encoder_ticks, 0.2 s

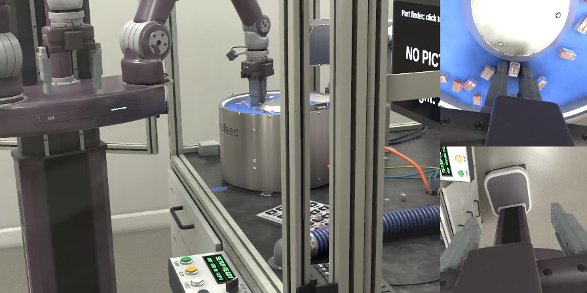R joints -19 1 4 121 0 54 19, 336 -93 402, 0 0 -100, 0 -100 0, 94. L joints 104 27 26 93 0 34 -85, -34 577 220, 0 0 -100, 31 -95 0, 18. Torso joints 779. Base. Camera 1789 -535 673, -85 46 -27, 48 88 -4
1833,2063,2091,3422,2048,2664,2262,94,3227,2357,2346,3107,2046,2430,1076,18,779,0,0,2048

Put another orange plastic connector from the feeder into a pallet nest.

1833,2063,2091,3422,2048,2664,2262,94,3228,2356,2348,3109,2050,2425,1072,9,779,0,0,2048
